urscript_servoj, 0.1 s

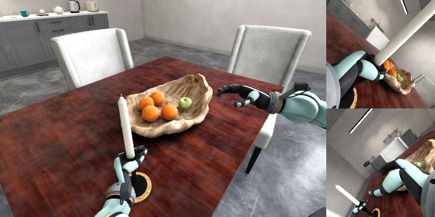R joints 54 14 -53 95 -144 15 -90, 439 211 249, -31 95 0, 95 31 4, 55, tips 13 5 105, 18 73 105, 3 73 105. L joints -33 70 -3 105 50 43 82, 370 463 131, 71 -71 2, -71 -71 3, 0, tips 12 -31 104, 16 -42 105, 3 -41 104. Torso joints 224. Camera 39 430 496, 82 -7 -56, -8 -100 0
servoj([0.9398, 0.2500, -0.9314, 1.6546, -2.5122, 0.2641, -1.5622]) # right
rq_move(81) # right
set_thumb([0.013, 0.005, 0.105]) # right
set_index([0.018, 0.073, 0.105]) # right
set_middle([0.003, 0.073, 0.105]) # right
servoj([-0.5805, 1.2291, -0.0564, 1.8288, 0.8758, 0.7584, 1.4309]) # left
rq_move(255) # left
set_thumb([0.012, -0.031, 0.104]) # left
set_index([0.016, -0.042, 0.105]) # left
set_middle([0.003, -0.041, 0.104]) # left
set_torso([0.224])

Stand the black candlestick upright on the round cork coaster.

servoj([0.9397, 0.2491, -0.9304, 1.6558, -2.5140, 0.2663, -1.5626]) # right
rq_move(80) # right
servoj([-0.5858, 1.2246, -0.0570, 1.8276, 0.8690, 0.7699, 1.4308]) # left
rq_move(245) # left
set_thumb([0.012, -0.028, 0.104]) # left
set_index([0.015, -0.048, 0.105]) # left
set_middle([0.003, -0.046, 0.104]) # left
